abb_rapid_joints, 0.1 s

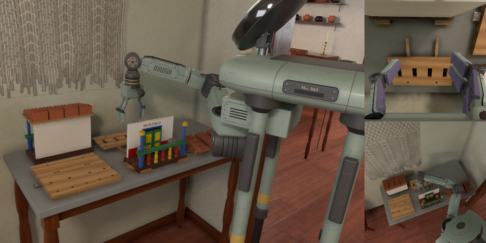R joints 61 106 -75 95 108 -103 58, 714 -93 141, -1 0 -100, 34 94 0, 91. Torso joints 552. Base. Camera -108 941 590, 45 -83 -33, -86 -50 7
MoveAbsJ [61.0,105.9,-75.3,95.5,108.1,-102.8,58.3], vmax, fine, tool0;
g_MoveTo 90.5;
Set_torso [552.4];
Set_base [0.0,0.0,0.0];

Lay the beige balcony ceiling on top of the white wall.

MoveAbsJ [56.5,103.3,-79.4,88.2,103.1,-100.7,54.0], vmax, fine, tool0;
